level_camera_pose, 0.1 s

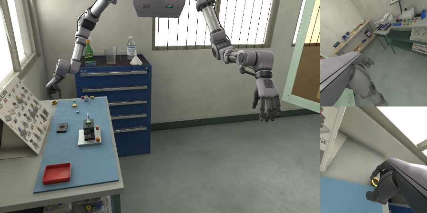R -653 630 1510, 16 99 7, -98 15 13, 20, tips 15 22 124, 23 70 126, 5 43 74, -11 40 66, -27 38 59. L 421 434 937, 0 100 0, 0 0 100, 96, tips 15 12 123, 26 -105 124, 5 -106 125, -16 -106 122, -40 -102 103. Base. Camera 703, 1 41 91, 100 -3 0
R337658628516599507402515513020t500500500i500500500m500500500r500500500l500500500 L605608484500600500500500600096t500500500i500500500m500500500r500500500l500500500 B500500500

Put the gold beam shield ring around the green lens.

R329660637518598508404516523020
